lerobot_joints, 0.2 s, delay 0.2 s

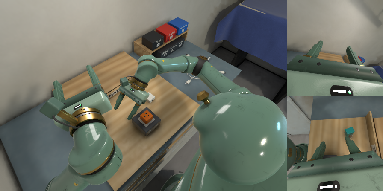R joints 87 38 -63 112 -107 81 -46, 487 -28 159, 5 68 -73, 100 1 8, 64. L joints 83 17 -24 134 68 -116 87, 512 88 437, 90 -45 0, -43 -87 22, 77. Torso joints 233. Base. Camera 207 201 737, 37 -48 -80, -78 -62 1
{"right_j1.pos": 87.5, "right_j2.pos": 38.2, "right_j3.pos": -63.2, "right_j4.pos": 111.8, "right_j5.pos": -106.9, "right_j6.pos": 81.2, "right_j7.pos": -45.9, "right_grip.pos": 58, "left_j1.pos": 83.1, "left_j2.pos": 17.3, "left_j3.pos": -24.3, "left_j4.pos": 134.1, "left_j5.pos": 68.0, "left_j6.pos": -115.5, "left_j7.pos": 87.0, "left_grip.pos": 70, "t1.pos": 232.6, "forward.pos": 0.0, "left.pos": 0.0, "turn_left.pos": 0.0}

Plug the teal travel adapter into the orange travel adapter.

{"right_j1.pos": 100.0, "right_j2.pos": 24.9, "right_j3.pos": -74.4, "right_j4.pos": 97.6, "right_j5.pos": -112.1, "right_j6.pos": 92.7, "right_j7.pos": -50.7, "right_grip.pos": 58, "left_j1.pos": 83.1, "left_j2.pos": 17.2, "left_j3.pos": -24.3, "left_j4.pos": 134.1, "left_j5.pos": 67.7, "left_j6.pos": -115.4, "left_j7.pos": 87.0, "left_grip.pos": 70, "t1.pos": 232.6, "forward.pos": -0.1, "left.pos": 0.0, "turn_left.pos": 0.0}
